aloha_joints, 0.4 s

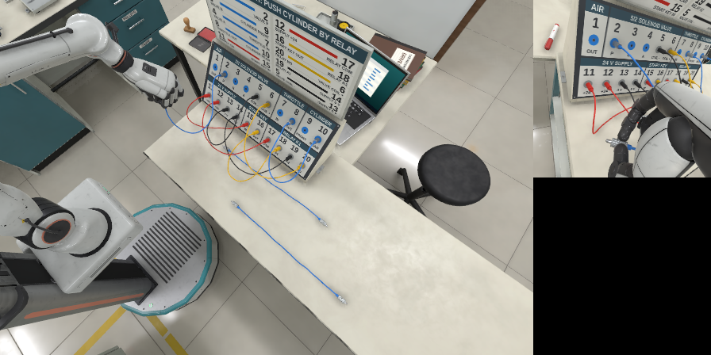R joints -16 7 106 -44 70 53, 575 90 184, -18 15 -97, 67 -70 -23, 0, tips 25 53 154, 28 79 156, 9 64 89, -15 61 80, -31 60 72. Torso joints 474. Base. Camera 399 -587 892, 24 26 -93, 65 -76 -5
[-0.276, 0.115, 1.849, -0.769, 1.221, 0.932, 0.00, 0.025, 0.053, 0.154, 0.028, 0.079, 0.156, 0.009, 0.064, 0.089, -0.015, 0.061, 0.080, -0.031, 0.060, 0.072, 0.474, 0.000, 0.000, 0.000]

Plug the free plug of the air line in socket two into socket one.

[-0.346, 0.223, 1.673, -0.995, 1.471, 1.075, 0.00, 0.027, 0.066, 0.147, 0.029, 0.065, 0.148, 0.009, 0.064, 0.089, -0.015, 0.061, 0.079, -0.031, 0.060, 0.072, 0.474, 0.000, 0.000, 0.000]
